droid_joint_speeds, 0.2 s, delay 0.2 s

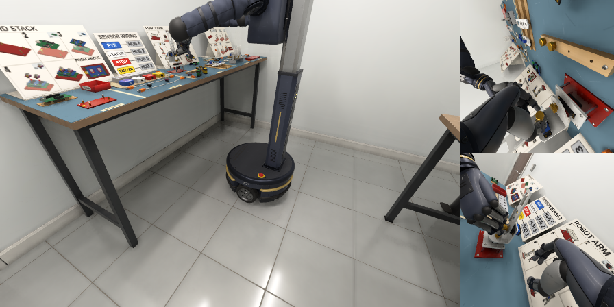R joints 77 26 -81 62 102 -39 -31, 706 -52 984, 15 21 -97, 55 79 26, 33, tips 15 23 124, 24 71 125, 7 71 125, -10 40 66, -21 39 59. L joints 61 42 -80 100 25 -27 -31, 649 91 959, 90 6 -43, 0 99 12, 12, tips 16 -27 124, 15 -65 125, 6 -44 66, -10 -40 59, -22 -39 53. Torso joints 728. Base. Camera -370 1203 1127, 39 -73 -55, -88 -48 2

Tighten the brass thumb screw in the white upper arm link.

[-0.01, 0.00, 0.01, -0.01, 0.01, 0.00, -0.02, 0.66, 0.000, 0.000, 0.000, 0.000, 0.000, 0.000, 0.000, 0.000, 0.000, 0.000, 0.000, 0.000, 0.000, 0.000, 0.000, -1.08, -0.57, 1.12, -0.70, 0.21, 1.71, 0.38, 1.00, 0.009, -0.064, -0.020, 0.010, 0.059, -0.020, 0.000, 0.002, -0.011, 0.000, -0.004, -0.009, -0.004, 0.001, -0.010, 0.001, 0.000, 0.000, 0.00]
